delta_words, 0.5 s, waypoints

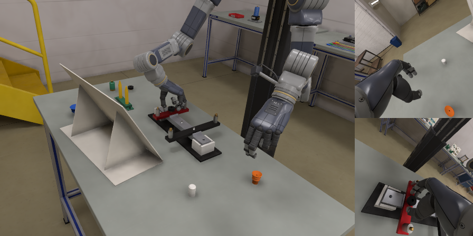R 2 553 1048, 0 100 0, 93 0 37, 37, tips 15 21 124, 24 73 125, 6 72 125, -10 40 66, -22 39 60. L 233 440 626, 0 100 0, 68 0 74, 44, tips 15 -17 124, 23 -76 126, 6 -76 125, -10 -40 66, -21 -39 59. Base. Camera 635, 2 50 87, 100 -5 0

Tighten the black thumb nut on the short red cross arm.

R right 0 ccw 48 open 1t500499500i500499500r500500500l500500500 L right 0 open 1t500499500i500500500m500499500r500500500l500500499 B500500500
